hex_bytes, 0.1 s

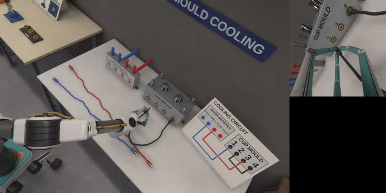R 180 962 570, 58 48 66, -31 88 -36, 14, tips 0 -12 198, 12 5 199, -14 5 199. Base. Camera 1030, 14 81 57, 98 -18 0

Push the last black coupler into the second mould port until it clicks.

8057FC860800817802FFB80080080080080080080180C800800800800
